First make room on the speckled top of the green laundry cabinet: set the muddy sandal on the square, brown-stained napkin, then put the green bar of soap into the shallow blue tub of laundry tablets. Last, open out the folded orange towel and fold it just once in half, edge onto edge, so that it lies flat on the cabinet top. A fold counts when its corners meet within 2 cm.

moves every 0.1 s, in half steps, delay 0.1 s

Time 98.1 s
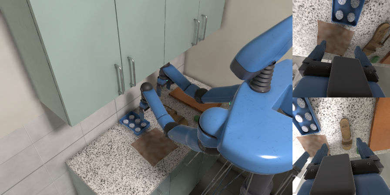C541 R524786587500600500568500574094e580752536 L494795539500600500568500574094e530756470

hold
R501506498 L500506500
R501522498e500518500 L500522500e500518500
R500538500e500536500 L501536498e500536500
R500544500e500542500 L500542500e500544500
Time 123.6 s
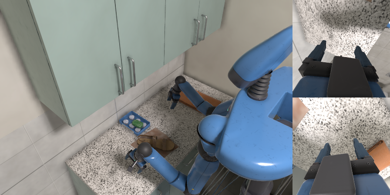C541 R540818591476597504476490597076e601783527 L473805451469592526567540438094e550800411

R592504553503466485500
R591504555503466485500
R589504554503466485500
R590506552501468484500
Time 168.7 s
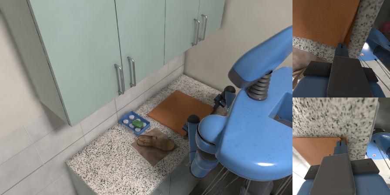C541 R626839599473594522572535440003e636798507 L564839530496596528575521437003e563796435

R502502501498500499540 L499500497499500502540
R502502501498500499540 L499500497499500502540
R503500499501502498540 L501502498498500499540
R503500499501502498540 L500502500498500499540
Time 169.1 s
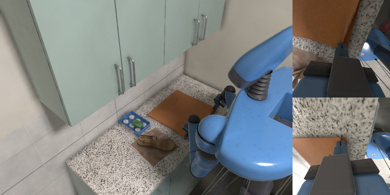C541 R626839599473594521572534440007e636798508 L564839530496596528574521437003e563796435

R500502500500500500530 L500500500500500500540
L500500500500500500528
hold
hold
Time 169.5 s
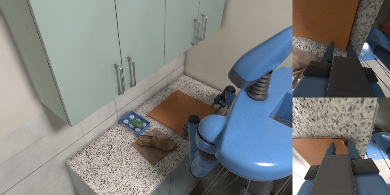C541 R626839599474594522572534440043e636798507 L564839530496596527574521437044e563796435

hold
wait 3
R503486495 L501488496
R507472493 L501472491
R512460489 L502458487
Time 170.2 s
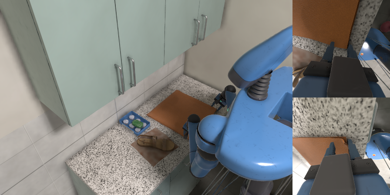C541 R626837598474594522572534440044e636798507 L564836529496596527574521437044e563796435

R516450487 L504448483
R518438483 L503436481
R521428483 L502426479
R522422485506502499500 L503422478
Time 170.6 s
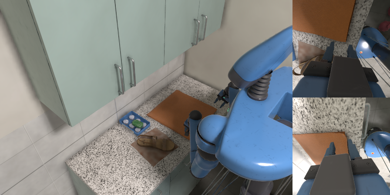C541 R630824595474594522572535440044e637798507 L565823525496596527574521437044e563796434

R520426487510502499500 L504424479500500500500
R517442489513502502500 L503440485506500499500
R512460493513504502500 L501460491510500499500
R506480494 L501480496507500500500
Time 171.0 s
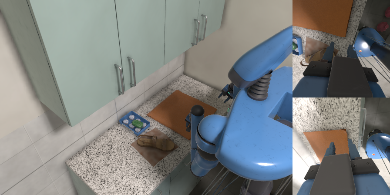C541 R634809593474592531571540441044e638798508 L566808521497595530574523437044e564795436

R501492498 L501492498
hold
hold
hold
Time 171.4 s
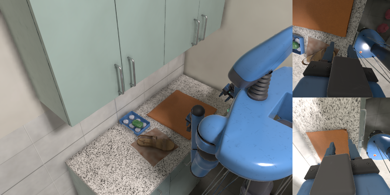C541 R635807592474591532570541441044e638798507 L566806521497595532574524438044e564796436

R501502498
hold
hold
hold
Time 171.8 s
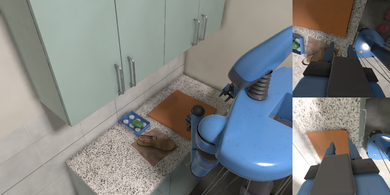C541 R635807592474591532570541441044e638798507 L566806521497595532574524438044e564796436

hold
hold
hold
hold
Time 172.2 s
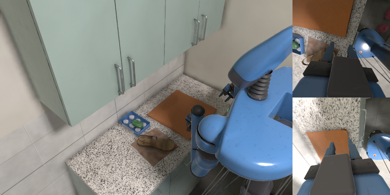C541 R635808592474591532570541441044e638798507 L566806521497595532574524438044e564796436

hold
hold
hold
hold
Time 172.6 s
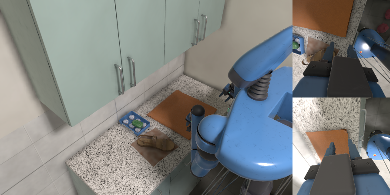C541 R635807592474591532570541441044e638798507 L566806521497595532574524438044e564796436

done
